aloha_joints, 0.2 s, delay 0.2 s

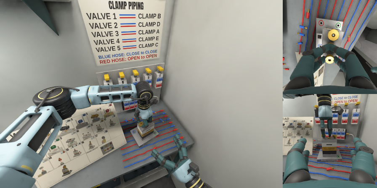R joints -38 37 -22 134 9 10 93, 357 -65 1011, 77 64 7, 64 -77 0, 112, tips 19 -66 131, 19 66 131, -19 66 131, -19 -66 131. L joints 89 26 -92 95 -93 86 -63, 469 54 1007, 3 -1 -100, -68 -74 -1, 0, tips 19 3 130, 19 -5 130, -19 -15 130, -19 15 129. Torso joints 762. Base. Camera 137 13 1474, 77 12 -62, 16 -99 0
[1.547, 0.452, -1.610, 1.664, -1.621, 1.505, -1.098, 0.00, 0.019, 0.003, 0.130, 0.019, -0.005, 0.130, -0.019, -0.015, 0.130, -0.019, 0.015, 0.129, -0.663, 0.641, -0.385, 2.334, 0.149, 0.173, 1.629, 1.00, 0.019, -0.066, 0.131, 0.019, 0.066, 0.131, -0.019, 0.066, 0.131, -0.019, -0.066, 0.131, 0.762, 0.000, 0.000, 0.000]

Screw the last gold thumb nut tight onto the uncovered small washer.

[1.545, 0.456, -1.608, 1.693, -1.612, 1.497, -1.669, 0.00, 0.019, -0.010, 0.123, 0.019, 0.015, 0.119, -0.019, 0.003, 0.122, -0.019, -0.003, 0.122, -0.664, 0.642, -0.384, 2.337, 0.151, 0.171, 1.629, 1.00, 0.019, -0.066, 0.131, 0.019, 0.066, 0.131, -0.019, 0.066, 0.131, -0.019, -0.066, 0.131, 0.761, 0.000, 0.000, 0.000]
